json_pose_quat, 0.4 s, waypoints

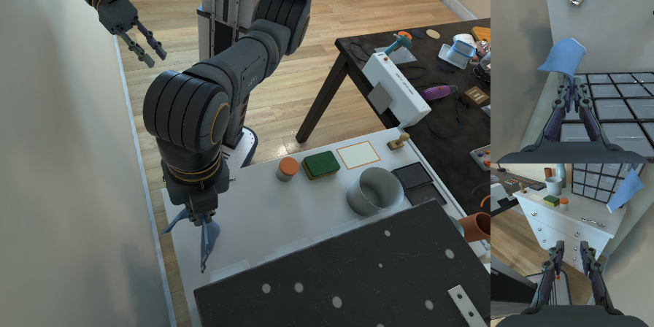R 229 -56 979, 20 88 -42, 97 -22 0, 29. L 545 262 1023, 11 11 -99, -70 71 0, 4. Camera 655 334 1450, -48 -10 -87, -42 90 13
{"right": {"position": [0.229, -0.056, 0.979], "rotation": [0.333, -0.659, -0.527, -0.421], "gripper": 0.029}, "left": {"position": [0.545, 0.262, 1.023], "rotation": [0.070, -0.380, 0.922, 0.028], "gripper": 0.004}}

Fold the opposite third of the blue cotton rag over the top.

{"left": {"gripper": 0.006}}
